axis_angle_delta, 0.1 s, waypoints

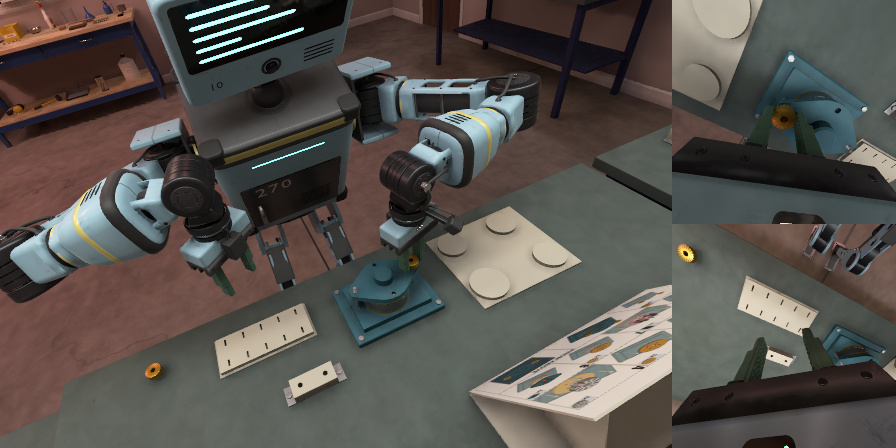R 392 -183 193, 0 0 -100, -62 78 0, 50. L 444 140 103, 0 0 -100, 32 -95 0, 30. Base. Camera 883 -104 676, -72 18 -67, 37 91 -16

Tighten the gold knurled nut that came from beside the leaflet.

right position: 0.1 0.1 0.0; rotation: -0.13 -0.06 -0.99 0.6
left position: -0.1 -0.1 0.1; rotation: 0.00 0.00 -1.00 0.6; gripper: 0.0
base: 0.0 0.0 0.0
